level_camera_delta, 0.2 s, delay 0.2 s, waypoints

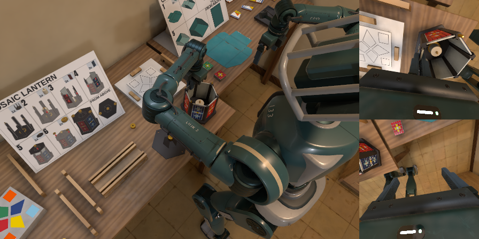R 400 807 803, 0 100 0, 74 0 67, 110. L 100 912 710, 0 100 0, 74 0 -67, 5. Base. Camera 1039, 5 86 51, 100 -6 0

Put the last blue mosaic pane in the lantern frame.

R500500500 L500511500500500499496 B499500500
